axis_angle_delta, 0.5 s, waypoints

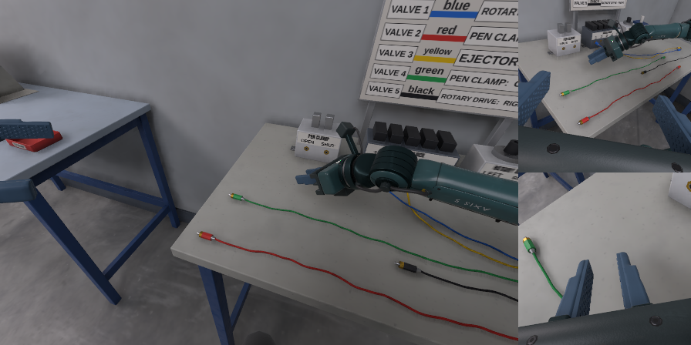R 560 -113 919, 62 52 -58, 64 -77 -1, 27. L 336 255 1131, 44 -87 -23, -90 -44 -6, 110. Base. Head 0 38. Camera 116 0 1280, 79 0 -62, 0 -100 0

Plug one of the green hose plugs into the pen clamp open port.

right position: -2.3 12.7 -2.4; rotation: 0.03 -0.04 1.00 29.8
base: 0.0 0.0 0.0
